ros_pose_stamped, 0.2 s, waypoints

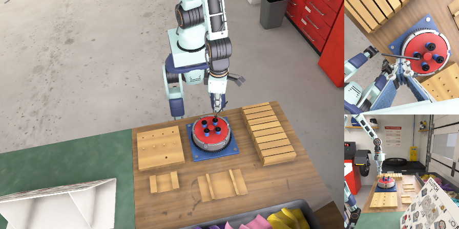R 397 34 135, 1 0 -100, 93 -37 1, 0. Base. Camera 1024 -134 903, -63 -2 -77, 13 98 -13
pose: {position: {x: 0.3967, y: 0.0343, z: 0.1352}, orientation: {x: 0.827, y: 0.562, z: 0.003, w: 0.003}}
gripper: {position: 0.0000}
base: {forward: 0.0000, left: 0.0000, turn_left: 0.000}

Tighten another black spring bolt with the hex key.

pose: {position: {x: 0.4366, y: 0.0614, z: 0.1352}, orientation: {x: 0.807, y: 0.590, z: 0.000, w: 0.000}}
base: {forward: 0.0001, left: -0.0001, turn_left: 0.000}
